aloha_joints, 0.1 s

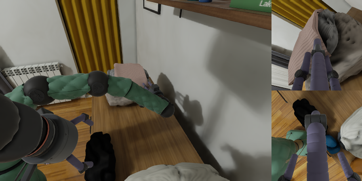R joints -45 30 13 80 13 59 -87, 388 264 317, -16 44 -88, 81 57 14, 102. L joints 47 51 16 48 -97 98 100, 295 808 149, -78 63 -5, 56 66 -50, 30. Torso joints 200. Camera 632 164 645, -44 67 -59, 85 53 -3
[0.822, 0.891, 0.284, 0.829, -1.690, 1.717, 1.738, 0.29, -0.790, 0.522, 0.233, 1.396, 0.231, 1.033, -1.521, 1.00, 0.200]

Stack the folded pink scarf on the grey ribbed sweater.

[0.821, 0.893, 0.282, 0.827, -1.690, 1.717, 1.737, 0.36, -0.790, 0.522, 0.233, 1.396, 0.231, 1.034, -1.520, 1.00, 0.200]
